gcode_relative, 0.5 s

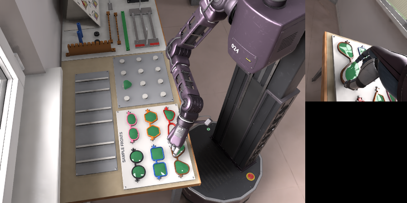R 369 32 27, 2 1 -100, 91 42 2, 38, tips 13 3 104, 13 70 105, 6 37 59, -8 34 52, -18 34 47. Base. Camera 761 428 1119, -32 -48 -82, -83 55 1

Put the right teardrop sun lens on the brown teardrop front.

G91 G1 X0.3 Y-0.2 Z-2.6 A-0.2 B-0.4 C-0.8 S22.7
